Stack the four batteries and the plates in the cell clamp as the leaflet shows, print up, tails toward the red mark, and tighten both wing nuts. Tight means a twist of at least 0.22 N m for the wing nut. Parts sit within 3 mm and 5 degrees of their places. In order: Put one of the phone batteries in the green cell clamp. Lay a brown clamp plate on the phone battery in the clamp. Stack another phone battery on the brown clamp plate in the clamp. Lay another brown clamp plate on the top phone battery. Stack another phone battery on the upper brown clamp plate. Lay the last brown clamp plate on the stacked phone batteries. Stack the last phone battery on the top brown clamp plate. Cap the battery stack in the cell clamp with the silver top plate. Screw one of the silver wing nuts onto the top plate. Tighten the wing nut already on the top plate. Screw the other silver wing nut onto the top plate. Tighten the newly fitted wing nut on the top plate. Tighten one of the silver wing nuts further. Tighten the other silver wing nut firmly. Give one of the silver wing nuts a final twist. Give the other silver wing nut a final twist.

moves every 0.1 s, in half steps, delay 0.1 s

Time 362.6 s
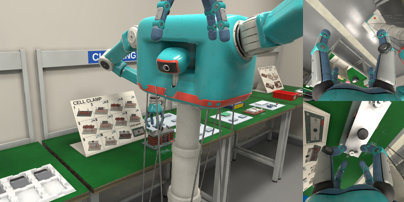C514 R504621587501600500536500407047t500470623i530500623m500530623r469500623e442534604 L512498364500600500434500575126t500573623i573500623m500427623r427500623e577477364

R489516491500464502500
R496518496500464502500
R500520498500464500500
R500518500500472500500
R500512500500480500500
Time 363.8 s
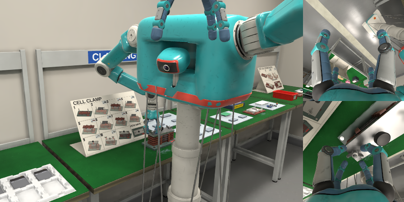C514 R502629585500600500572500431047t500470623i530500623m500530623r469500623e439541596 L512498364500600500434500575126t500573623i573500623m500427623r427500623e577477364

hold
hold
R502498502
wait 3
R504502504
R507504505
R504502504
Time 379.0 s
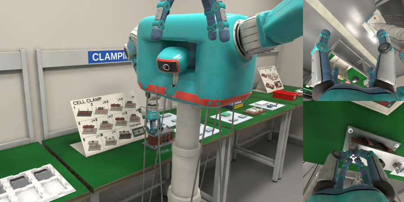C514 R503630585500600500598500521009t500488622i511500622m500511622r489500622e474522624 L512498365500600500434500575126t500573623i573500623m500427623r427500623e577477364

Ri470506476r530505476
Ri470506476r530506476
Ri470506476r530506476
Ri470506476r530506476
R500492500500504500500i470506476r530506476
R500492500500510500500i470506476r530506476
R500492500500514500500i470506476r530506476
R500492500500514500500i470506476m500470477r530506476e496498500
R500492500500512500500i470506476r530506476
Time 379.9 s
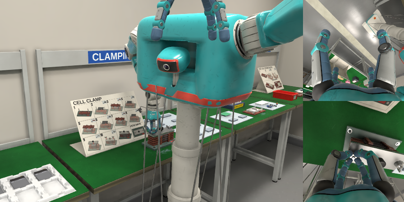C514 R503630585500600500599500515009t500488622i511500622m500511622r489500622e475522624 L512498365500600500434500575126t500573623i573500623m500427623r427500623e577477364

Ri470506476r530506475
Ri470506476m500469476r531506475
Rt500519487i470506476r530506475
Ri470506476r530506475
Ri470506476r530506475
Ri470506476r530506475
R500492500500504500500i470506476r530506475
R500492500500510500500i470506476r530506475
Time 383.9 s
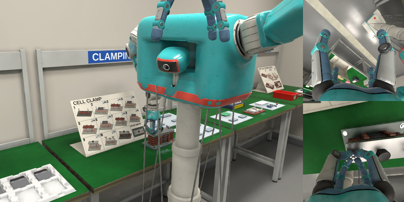C514 R503630585500600500598500479010t500488622i510500622m500511622r489500622e476521624 L512498365500600500434500575126t500573623i573500623m500427623r427500623e577477364

R500492500500510500500i470507476r530507475
R500492500500512500500i471507477r530507476
R500492500500514500500t500518488i470507476r530507476
R502492500500512500500i470507476r530507476
Ri471508476r530507475
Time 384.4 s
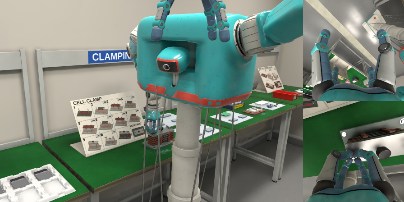C514 R503630585500600500595500470010t500488622i510500622m500511622r489500622e477521624 L512498365500600500434500575126t500573623i573500623m500427623r427500623e577477364

Ri471508477m500469476r530507476
Ri471508476r530507476
Ri471508476r530507476
Ri471508477m500470477r530507476
Ri471508477r530508476
R500492500500504500500i471508477r530508476
R500492500500510500500i471508477r530508476
R502492500500514500500i471508477r530508476
R502492502500514500500i471508477r530508476
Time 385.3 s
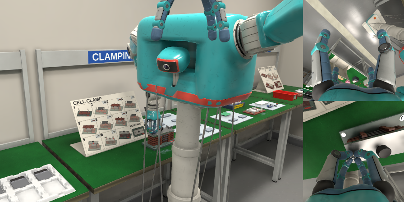C514 R503630585500600500593500464010t500488622i510500622m500511622r489500622e478521625 L512498365500600500434500575126t500573623i573500623m500427623r427500623e577477364

R502492502500510500500i471508477m500469476r530508476
R502492502500506500500i471508477r530508476
Ri471508477r530508476
Ri471508477m500470477r530508476
Ri471508477r530508476
Ri471508477r530508476
Ri471508477r530508476
R502492500500504500500i471508477m500470476r530508476
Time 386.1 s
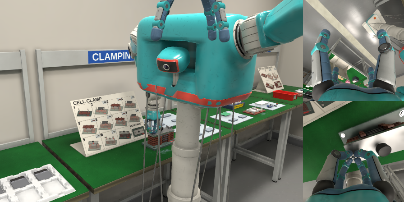C514 R503630585500600500591500459010t500488622i510500622m500511622r489500622e479520625 L512498365500600500434500575126t500573623i573500623m500427623r427500623e577477364

R502492500500508500500i471508477r530508476
R502492500500512500500i471508477r530508476
R502492500500516500500i471508477r530508476
R502492500500512500500i471508477r530508476
Ri471508477r530508476
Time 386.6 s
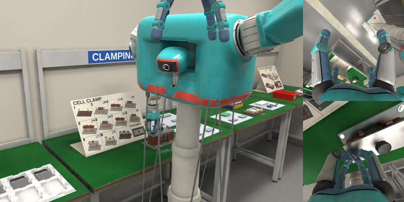C514 R503630585500600500587500450009t500488622i510500622m500511622r489500622e481520625 L512498365500600500434500575126t500573623i573500623m500427623r427500623e577477364

Ri471508477r530508476
Ri471508477r530508476
Ri471508477r530508476
Ri471508477r530508476
Ri471508477r530508476
R502492500500506500500i471508477r530508476
R502492500500514500500i471508477r530508476
R502492500500522500500i471509477r530508476e504496502
R500492500500530500500i471509477r530508476
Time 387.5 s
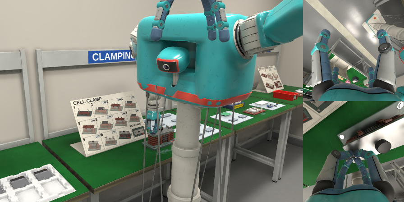C514 R503630585500600500584500446009t500488622i510500622m500511622r489500622e482520625 L512498365500600500434500575126t500573623i573500623m500427623r427500623e577477364

R500492500500536500500i471509477r530508475
R502492500500538500500i471509477m500470477r530508476
R502492500500534500500i471509477r530508476
R502492502500526500500i471509477r530508476
R502492502500516500500i471509477m500470476r530508476
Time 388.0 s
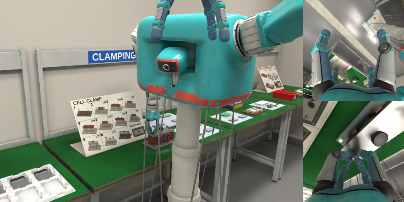C514 R503630585500600500564500423009t500488622i510500622m500511622r489500622e486519626 L512498365500600500434500575126t500573623i573500623m500427623r427500623e577477364

Ri471509477m500470477r530509476
Ri471509477r530509475
Ri471509477r530509475
Ri471509477r530509475
Ri471509477r530509476
Ri471509477r530509476
Ri471509477r530509476
Ri471509477r530509476
Ri471509477r530509476
Ri471509477r530509476
Ri471509477r530509476
Ri471509477r530509476
Rt500509495i483503490m500483490r518503489
Rt500499500i499500500m500499500r501500500
Rt500499500i501500500m500501500r499500500
Rt500498500i503500500m500502500r498500500
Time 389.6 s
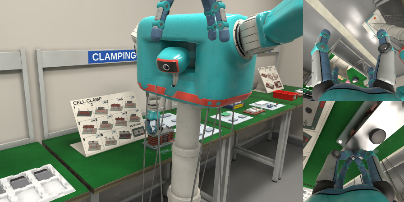C514 R503630585500600500559500419011t500487622i511500622m500512623r488500622e487518626 L512498365500600500434500575126t500573623i573500623m500427623r427500623e577477364

R500496500t500497499i504500499m500503499r497500499
Rt500492500i510500500m500509499r493500499
Rt500485501i520500500m500516500r483500500
Ri522500500r483500500
Ri514500501r490500501
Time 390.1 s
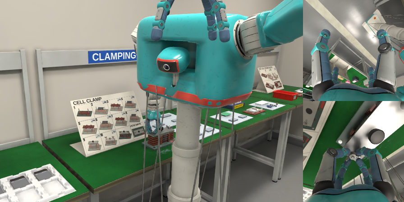C514 R503629585500600500558500419030t500478623i521500622m500521622r479500622e487518626 L512498365500600500434500575126t500573623i573500623m500427623r427500623e577477364

Rt500497500i504500501
Ri498500501
Rt500499500
Rm500501500
hold
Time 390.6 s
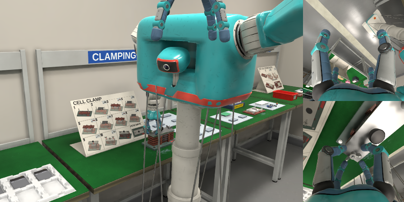C514 R503630585500600500558500419047t500470623i531500623m500530623r469500623e487518626 L512498364500600500434500575126t500573623i573500623m500427623r427500623e577477364

hold
hold
hold
R500500500
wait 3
R500498500500480500500
R500498500500454500500
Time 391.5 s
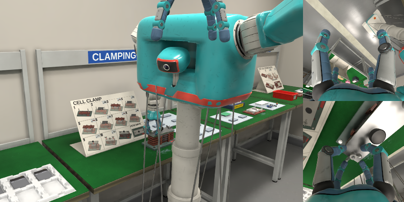C514 R503630585500600500559500419048t500469623i531500623m500531623r469500623e487518626 L512498364500600500434500575126t500573623i573500623m500427623r427500623e577477364

R500496500500428500500
R500496500500410500500
R500496500500402500500
R502496500500398500500e446516486
R502498500500398500500
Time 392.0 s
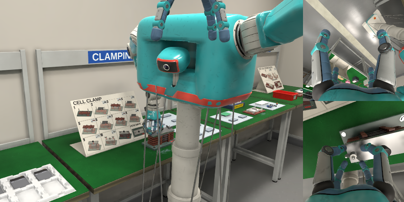C514 R503630585500600500594500467048t500469623i531500623m500531623r469500623e476521624 L512498364500600500434500575126t500573623i573500623m500427623r427500623e577477364

R500498502500398500500
R500496502500400500500
R500496500500400500500
R500498498500400500500
R500498500500398500500
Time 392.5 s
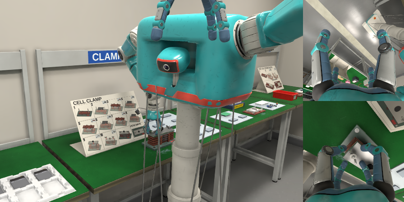C514 R503630585500600500575500567048t500469623i531500623m500531623r469500623e465525620 L512498364500600500434500575126t500573623i573500623m500427623r427500623e577477364

R500496500500398500500e463516478
R500496500500398500500
R500498500500400500500
R500498502500398502500
R500496500500400500500
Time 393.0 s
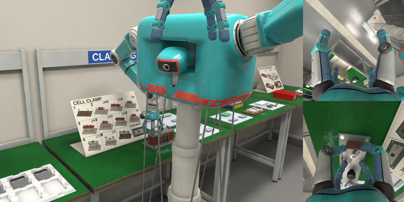C514 R503630585500600500487500599048t500469623i531500623m500531623r469500623e456529615 L512498364500600500434500575126t500573623i573500623m500427623r427500623e577477364

R500496500502400500500
R500496500502398500500
R500498500500398500500e471520473
R502498500500400500500
R500498500500400500500
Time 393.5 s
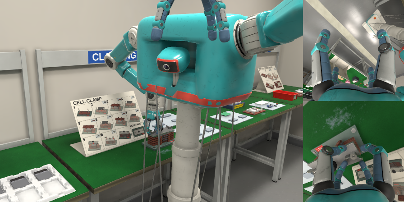C514 R503630585500600500411500545048t500469623i531500623m500531623r469500623e449534609 L512499364500600500434500575126t500573623i573500623m500427623r427500623e577477364

R500496502500398500500
R500498502500400500500e474522465
R500498500502398500500e481518470
R500498500502402500500e490512483
R502496500500420500500e498504496
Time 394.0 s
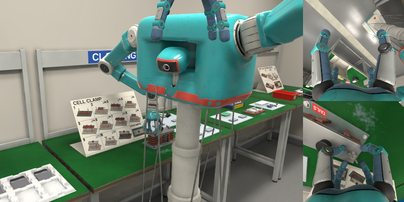C514 R502630585500600499408499461048t500469623i531500623m500531623r469500623e442539601 L512498365500600500434500575126t500573623i573500623m500427623r427500623e577477364

R502496500500442500500 L502496502
R502498502500470500500e500500498
R500498500500490500500
hold
hold
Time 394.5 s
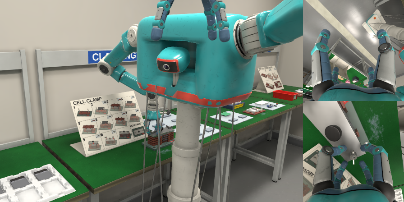C514 R503630585500600500442500418048t500469623i531500623m500531623r469500623e442540600 L512498365500600500434500575126t500573623i573500623m500427623r427500623e577477364

hold
Rt500505500i495500500m500496500r505500500
hold
Rt500505500i495500500m500496500r505500500
Rt500505500i495500500m500496500r505500500
Rt500505500i495500500m500496500r505500500
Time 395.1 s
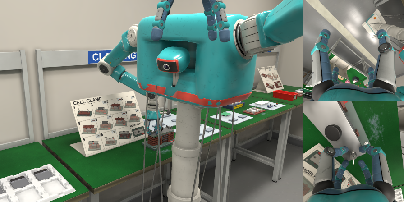C514 R503630585500600500442500418039t500475623i526500623m500527623r474500623e442540600 L512498364500600500434500575126t500573623i573500623m500427623r427500623e577477364

Rt500505500i495500500m500496500r505500500
Rt500505500i495500500m500496500r505500500
Rt500505500i495500500m500496500r505500500
Rt500505500i495500500m500496500r505500500
Rt500505500i494500500m500496500r505500500
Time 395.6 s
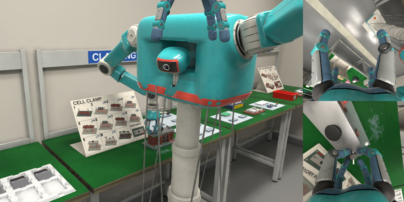C514 R503630585500600500442500418025t500483623i519500623m500521623r481500623e442540600 L512498364500600500434500575126t500573623i573500623m500427623r427500623e577477364

Rt500505500i494500500m500496500r505500500
Rt500505500i494500500m500495500r505500500
Rt500500499i494500500m500495500r505500500
Rt500499499i499500499m500495500r501500499
Rm500495500r500500499
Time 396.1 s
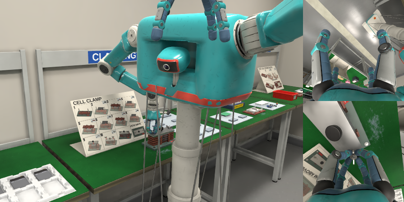C514 R503630585500600500442500418016t500486623i513500625m500515623r486500624e442540600 L512498365500600500434500575126t500573623i573500623m500427623r427500623e577477364

Rt500505498i491500496m500494497r508500496
Rt500515492i476500486m500481487r523500487
Rt500523485i466500475m500470477r533500476
Rt500525482i464500469m500468473r536500471
Rt500524483i465500470m500468474
Rt500523484i466500471m500469475
R498496502500506500500
R498496500500514500500
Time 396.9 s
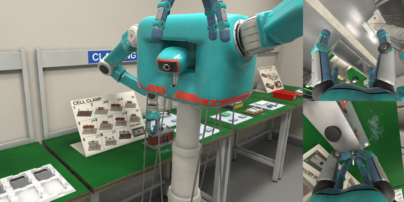C514 R503630585500600500442500419009t500490622i510500623m500512622r487500623e442540600 L512498365500600500434500575126t500573623i573500623m500427623r427500623e577477364

R498496500500524502500
R498496500500536502500
R498496502500542500500t500519487i469500476m499471478r534500474
R500496502500544500500t500515490i474501482m499477484r528501481
R500496502500544500500t500517489i471501479m499475483r528501480
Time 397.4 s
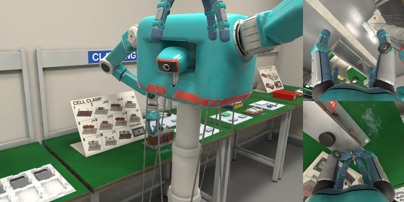C514 R503630585500600500421500439009t500489622i511500623m500512622r488500623e444538602 L512498365500600500434500575126t500573623i573500623m500427623r427500623e577477364

R500496500500546500500t500519487i468501475m499472479r531501476
R500496502500546500500t500521485i466501471m499469476r534501473
R500496502500544500500t500522484i465501469m499469475r535501471
R500496502500544500500i465501469m499469475r534501471
R500496502500544500500i465501469m499469475r534501471
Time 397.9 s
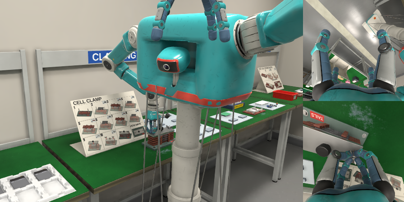C514 R503630585500600500403500478009t500489622i511500623m500512622r488500622e447535606 L512498364500600500434500575126t500573623i573500623m500427623r427500623e577477364

R500496502500544500500
R500496502500544500500
R500496502500544500500
R500496502500544500500
R500496502500544500500i465501469r534501471
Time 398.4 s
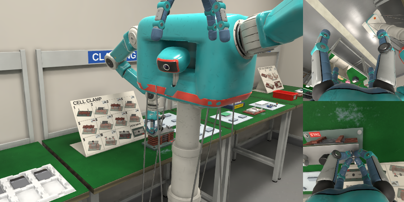C514 R503630585500600500402500519009t500489622i511500623m500512622r488500622e450533610 L512498364500600500434500575126t500573623i573500623m500427623r427500623e577477364

R500496502500544500500i465501469m499469476r534501471
R500496502500546500500i465501469m499469476r534501471
R500496502500546500500i465501469m499469476r534501471
R500496502500544500500i464501469m499470476r534502471
R500496502500544500500i464502469m499470476r534502471
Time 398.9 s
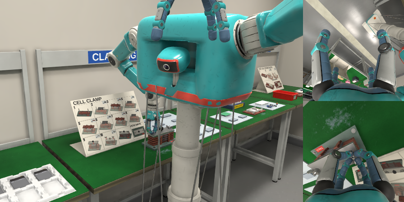C514 R503630585500600500418500558009t500489622i511500623m500512622r488500622e453531613 L512498364500600500434500575126t500573623i573500623m500427623r427500623e577477364

R502496502500544500500i464502469m499470476r534502471e507496505
R502496502500546500500i464502468m499470476r534502471
R502496502500546500500i464502468m499470476r534502471
R502496502500544500500t500521485i464502469m499470477r534502471
R502496502500540500500i464502468m499470477r534502471
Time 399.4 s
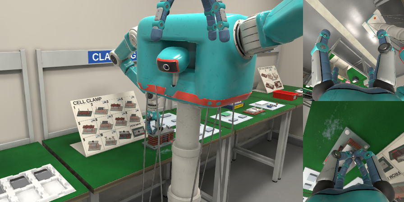C514 R503630585500600500449500586009t500489622i511500623m500512622r488500622e456529615 L512498364500600500434500575126t500573623i573500623m500427623r427500623e577477364

R502496502500530500500i464502468m499470477r534502471
R502496502500520500500i464502468m499470477r534502471
Ri464502468m499470477r534502471
Ri464502468m499470477r534502471
Ri464502468m499470477r534502471
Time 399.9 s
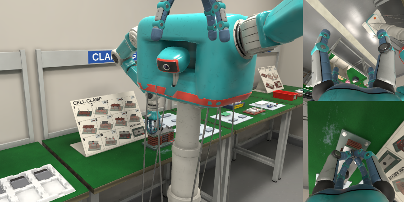C514 R503630585499600500467500594009t500489622i511500623m500512622r488500622e458528616 L512498364500600500434500575126t500573623i573500623m500427623r427500623e577477364

Ri464502468m499470477r534502471
Ri464502468m499470477r534502471
Ri464502468m499470477r534502471
Ri464502468r534502471
Ri464502468r534502471
Ri464502468r534503471
Ri464502468m499470478r534503471
Ri464502467r534503471
Ri464503467r534503471
Ri464503467r534503471
Ri464503467r534503471
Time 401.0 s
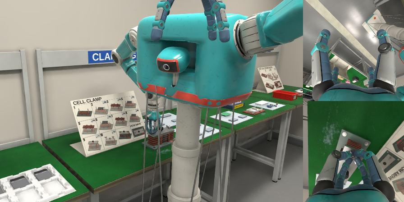C514 R503630585499600500467500594009t500489622i511500623m500512622r488500622e458528616 L512498364500600500434500575126t500573623i573500623m500427623r427500623e577477364

Ri464503467r534503471
Ri464503467r534503471
Ri464503467r534503471
Ri464503467r535503471
Ri464503467r535503471
Ri464503466r534503470
R502496502500504500500i463503466r534503470
R502494502500510500500i463503466r534503470
R502494502500520500500i463503467r534503471
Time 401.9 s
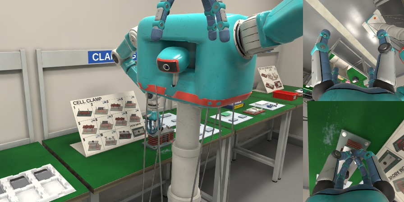C514 R503630585499600500469500595009t500489622i511500623m500512622r488500622e458528616 L512498364500600500434500575126t500573623i573500623m500427623r427500623e577477364

R502496502500530498500i463503466r534503470
R502496502500534498500i463503466r534503470
R502494502500534500500i463503466r534503471
R502494502500534500500i463503466r535503471
R502494500500536500500i463503466r535503471
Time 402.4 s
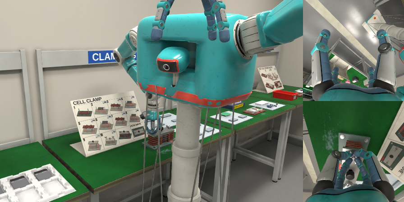C514 R503630585500600500496500600009t500489622i511500623m500511622r488500622e460527618 L512498364500600500434500575126t500573623i573500623m500427623r427500623e577477364

R502494500500536500500i463503466r535503471
R502494500500536500500t500521486i463503466r535503471
R502494500500536500500i463503466r534503471
R502494500500534500500i463503466r535503471
R502494500500536500500i463503466r535503471
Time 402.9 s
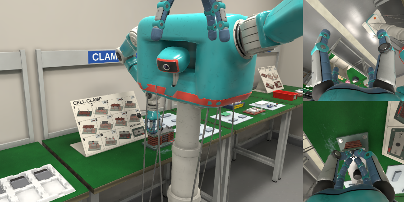C514 R503630585500600500528500596009t500489622i511500623m500511622r488500622e463526619 L512498365500600500434500575126t500573623i573500623m500427623r427500623e577477364

R502494500500536500500i463503465r535503470
R502494500500536500500i463503465r535503470
R502494500500536500500i463503465r534503470
R502494500498532500500i463503465r534503470
R502494500498524500500i463503465r534503470
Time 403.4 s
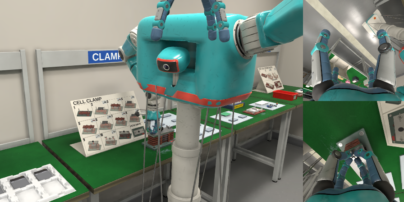C514 R503630585500600500557500582009t500489622i511500623m500511622r489500622e467525621 L512498365500600500434500575126t500573623i573500623m500427623r427500623e577477364

R502494500500516500500i463503465r534503470
Ri463503465m500471478r534503470
R502494500500504500500i463503465r534503471
Ri463503465r534503471
Ri463503465r534503471
Ri463503465r534503471
Ri463503465r534504471
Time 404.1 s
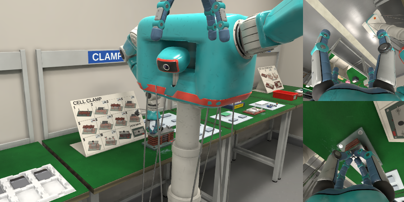C514 R503630585500600500564500577009t500489622i511500623m500511622r489500622e468524621 L512498365500600500434500575126t500573623i573500623m500427623r427500623e577477364

Ri463503465r534504470
Ri463503465r534504471
Ri463503465r534504471
Rt500520486i463503465r534504471
Ri463503464r534504470
Ri463503464r534504470
Rt500511494i477502485m500484491r520502488
Rt500501500i499500500m500499500r501500500
Rt500498500i501500500m500501500r499500500
Rt500497500i502500500m500503500r498500500
Rt500497499i502500499m500504499r497500499
Rt500492500i509500499m500509500r492500499
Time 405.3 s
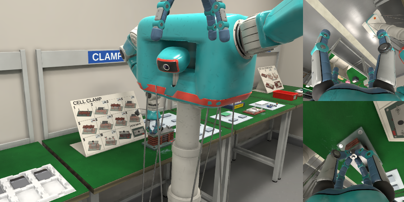C514 R503630585500600500565500576013t500486622i514500624m500513622r486500623e468524622 L512498365500600500434500575126t500573623i573500623m500427623r427500623e577477364

Rt500481500i519500498m500520500r484500500
Rt500479500i515500499m500521500
Rt500489500i510500500m500519500
Rt500499501i503500501m500504501
Rt500503501m500497501r498500500
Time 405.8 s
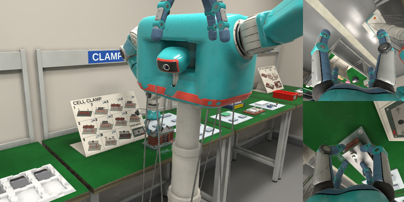C514 R503630585500600500565500576056t500466622i530500623m500535622r471500623e468524622 L512498365500600500434500575126t500573623i573500623m500427623r427500623e577477364

hold
hold
Rm500498500
hold
R500496500500490500500
R500496500500470500500
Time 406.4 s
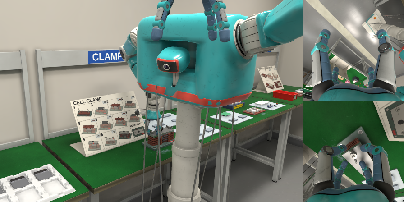C514 R503630585500600500565500576049t500469623i531500623m500531623r470500623e468524622 L512498365500600500434500575126t500573623i573500623m500427623r427500623e577477364

R500498500500446500500
R500498500500424500500
R500496502500410500500
R500496502500406500500e464514480
R500498500500404500500
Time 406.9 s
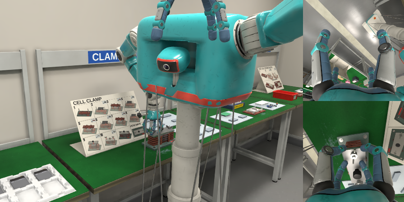C514 R503629585500600500514500599048t500469623i531500623m500531623r470500623e463526619 L512498365500600500434500575126t500573623i573500623m500427623r427500623e577477364

R498498500502406500500
R500498500502406500500
R500496500500406500500
R500496500500416500500
R500496500500436500500
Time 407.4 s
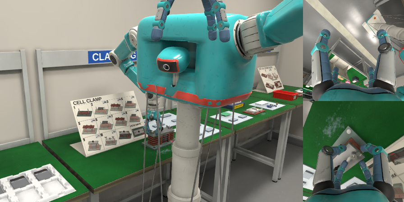C514 R503629585500600500431500572048t500469623i531500623m500531623r470500623e455530614 L512498365500600500434500575126t500573623i573500623m500427623r427500623e577477364

R502496500500456500500
R500492502500472500500
R500484502500476500500
R500480502500470500500
R502478504500464498500
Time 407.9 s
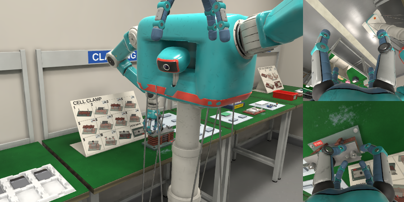C514 R502628585500600500407500538048t500469623i531500623m500531623r470500623e451531612 L512498365500600500434500575126t500573623i573500623m500427623r427500623e577477364

R502480504500462500500
R502482504500464500500
R504484504500464500500
R507484505500462500500
R511486509500464500500
